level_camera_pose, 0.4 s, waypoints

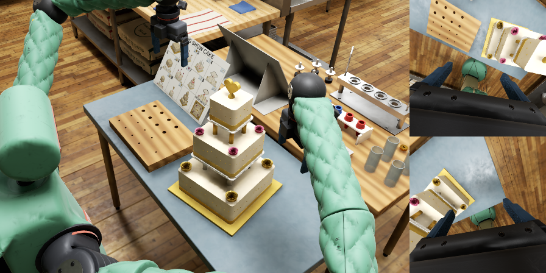R 249 755 789, 0 100 0, 36 0 -93, 110. L -101 641 1107, 0 100 0, 75 0 -66, 110. Base. Camera 1151, 1 66 75, 100 -1 0
R562689447500600500536500407110 L475660527500600500575500434110 B500500500

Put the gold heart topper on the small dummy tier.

L473660528500600500575500434110
